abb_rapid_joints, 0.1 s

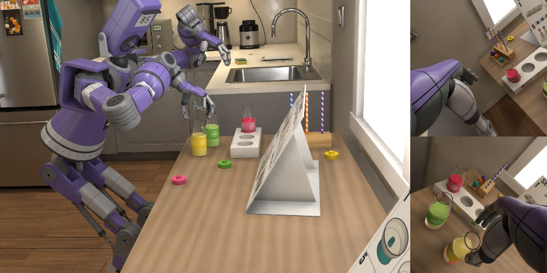R joints 111 47 -60 135 -115 94 -120, 447 -89 150, 0 0 -100, 94 34 0, 62, tips 15 8 125, 23 85 126, 6 85 125, -10 40 66. L joints 125 55 -42 126 83 -115 61, 434 210 296, 0 0 -100, -100 0 0, 96, tips 15 12 123, 21 -106 124, 4 -106 125, -13 -107 122. Torso joints 311. Base. Camera 953 -1632 548, -29 92 -28, 96 28 -6
T_ROB_R: MoveAbsJ [110.8,47.4,-59.6,135.5,-115.2,93.8,-119.9], vmax, fine, tool0;
T_ROB_R: g_MoveTo 62.0;
T_ROB_R: Set_thumb [14.9,8.2,124.6];
T_ROB_R: Set_index [23.4,85.0,125.6];
T_ROB_R: Set_middle [6.2,85.3,125.2];
T_ROB_R: Set_ring [-10.0,40.4,65.5];
T_ROB_L: MoveAbsJ [125.2,55.5,-41.8,125.8,83.5,-115.2,60.5], vmax, fine, tool0;
T_ROB_L: g_MoveTo 96.0;
T_ROB_L: Set_thumb [15.0,12.0,123.1];
T_ROB_L: Set_index [21.1,-105.7,124.2];
T_ROB_L: Set_middle [4.0,-106.2,125.3];
T_ROB_L: Set_ring [-12.5,-106.9,121.5];
Set_torso [311.2];
Set_base [0.0,0.0,0.0];

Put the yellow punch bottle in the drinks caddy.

T_ROB_R: MoveAbsJ [109.8,47.7,-60.2,135.8,-116.4,93.2,-119.9], vmax, fine, tool0;
T_ROB_R: Set_thumb [15.0,8.3,124.6];
T_ROB_R: Set_middle [6.2,85.5,125.3];
T_ROB_R: Set_ring [-10.0,40.7,65.8];
